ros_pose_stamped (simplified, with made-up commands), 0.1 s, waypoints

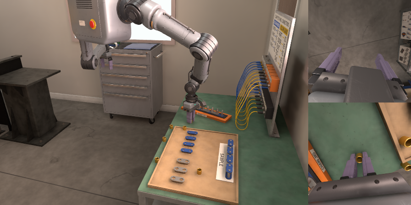R 279 -384 858, 0 0 -100, -100 -4 0, 18. L 361 500 1008, 0 0 -100, 0 -100 0, 94. Base. Camera -777 -1092 1539, 66 63 -41, 68 -73 -2
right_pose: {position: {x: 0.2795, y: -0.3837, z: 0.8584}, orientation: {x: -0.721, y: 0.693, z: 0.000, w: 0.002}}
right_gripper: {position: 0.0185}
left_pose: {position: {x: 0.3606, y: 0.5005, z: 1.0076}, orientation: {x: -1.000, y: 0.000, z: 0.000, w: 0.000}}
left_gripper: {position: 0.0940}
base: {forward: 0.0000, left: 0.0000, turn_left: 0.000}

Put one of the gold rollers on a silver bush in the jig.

right_pose: {position: {x: 0.2791, y: -0.3831, z: 0.8589}, orientation: {x: -0.721, y: 0.693, z: 0.002, w: -0.001}}
right_gripper: {position: 0.0004}
left_pose: {position: {x: 0.3608, y: 0.4998, z: 1.0076}, orientation: {x: -1.000, y: 0.000, z: 0.000, w: 0.000}}
base: {forward: 0.0000, left: 0.0001, turn_left: 0.000}
